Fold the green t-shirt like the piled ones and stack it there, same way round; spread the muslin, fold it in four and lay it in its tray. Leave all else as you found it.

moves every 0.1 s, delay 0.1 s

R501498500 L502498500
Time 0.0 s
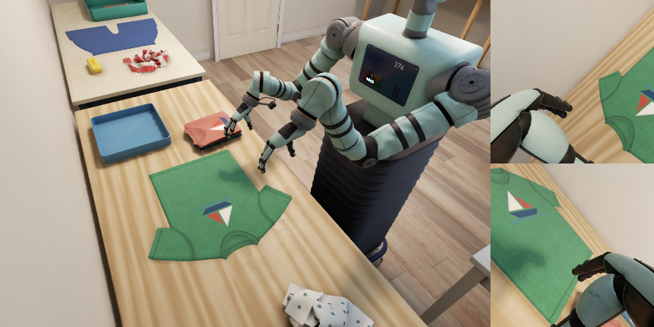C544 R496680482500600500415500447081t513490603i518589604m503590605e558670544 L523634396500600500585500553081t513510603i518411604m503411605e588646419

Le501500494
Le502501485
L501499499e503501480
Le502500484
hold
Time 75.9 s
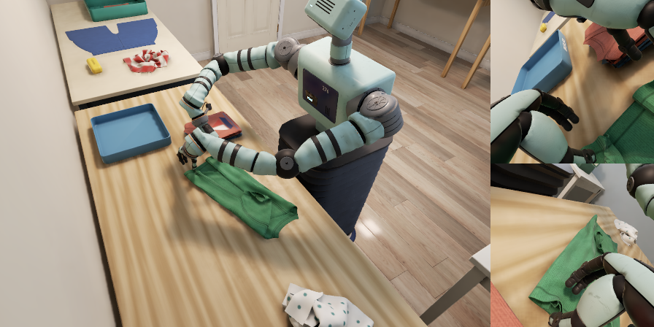C544 R471699479500600500570500429036t513515604i517564605m503564605e475650562 L449699458499600500572501431037t513486604i518436605m503436605e535658419

R504498499 L503498498
R507499499 L504498495
R511500498 L506499491500501499500
R514500497 L508500487
R513502496 L508501487500501500500
R511503496 L506503491500502500500
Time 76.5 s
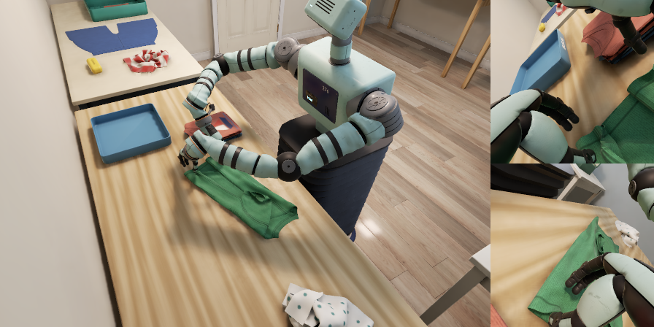C544 R475700478500600500570501428036t513515604i517564605m503564605e475651562 L451700453500600500571500430037t513486604i518436605m503436605e537660415

R508505498 L504504494
R504507499 L504506496
R503509498 L503508498
R503510498 L503510499
R502508499 L503509499
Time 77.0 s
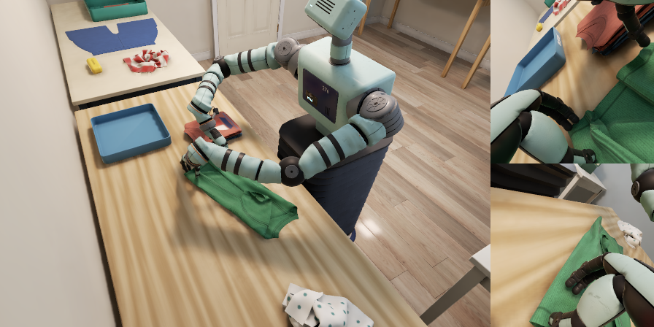C544 R478704477500600500570500428036t513515604i517564605m503564605e476654561 L453704451500600500570500429037t513486604i518436605m503436605e538663414

R501505500 L502505499t500495500i500503500m500501500
Lt500488498i500508499m500504499
L502499500t501481496i500512498m500506499
Lt501488497i500509498
Lt500496500i500504500m500504500
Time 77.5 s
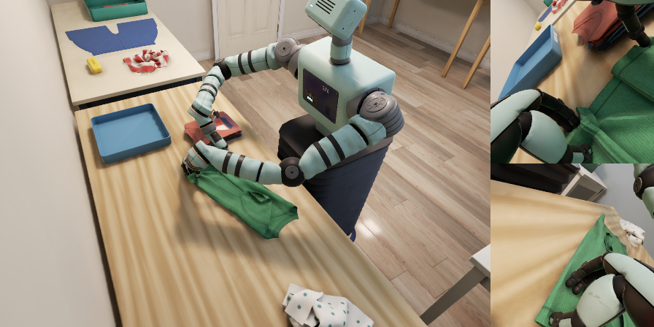C544 R478707477500600500570500429036t513515604i517564605m503564605e477655561 L453707451500600500570500429017t514472602i518445604m503441604e538663415

Lt499503502i500500501
Lt499504502i500499501
hold
Rm501500500 Lt500502501m500501501
R501501500 L501500499t500502501
R501502500 L501502499
R501502500 L502502500
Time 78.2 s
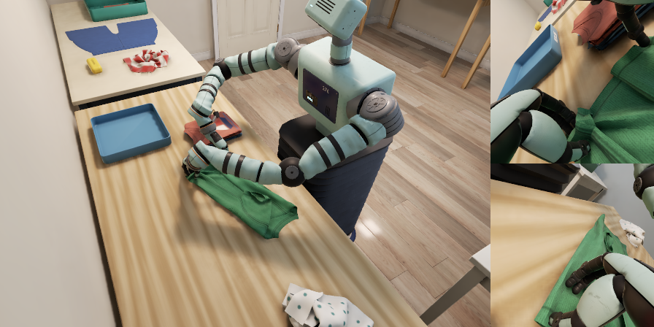C544 R478707476500600500570500428036t513515604i517564605m504564605e477655561 L453707451500600500570500429017t513474604i518446604m503444605e538663415

R501503500 L502502500m500501500
Rm500500501 Li500499501
L501502499t500502500
Rt499500500
hold
Li500499500
Ri501501500
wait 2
Rt500505500i500495500m500496501 Lt500492498i500505499m500503499
Lt502478492i499514495m501508497
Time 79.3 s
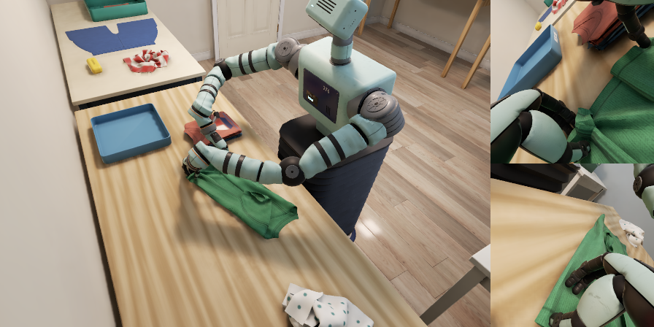C544 R478707476500600499570500428036t513515604i518563605m504563605e477656561 L453707451500600500570500429016t513475604i518446605m503446605e538663415

R501503500 Lt504466483i499522490m501512495
Rt500504500i500495500m500496500 Lt505468481i499522489m501511495
Rt500504500i500495500m500496500 Li499522489m500510496
R500502501t500504500i500495500m500496501 Lt505471481
Rt500504500i500495500m500497501 L502502500t505470481i498523488m500511495
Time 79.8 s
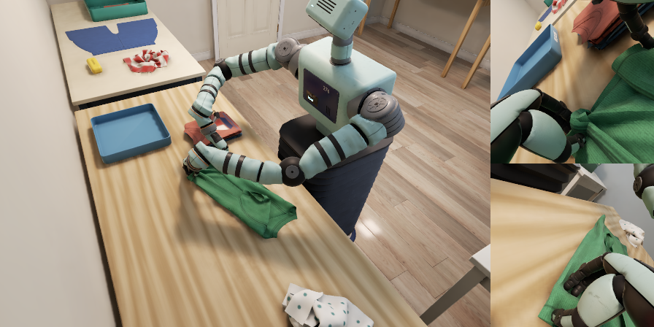C544 R478707476500600500570500428023t513521604i518556605m504557604e477656561 L453707451500600500570500429002t514465601i518451603m504451603e538663415

R500503501t500505500i500495500m500497501 Lt505469481i498524488m500512495
Ri500495500m500496501 Lt505469480
Rt500505500i500494500 Lm500513495
Rt500505500i500494500m500496501 L501502500t505468479i498525487m501513494
Rt500505500i500494500m500496501
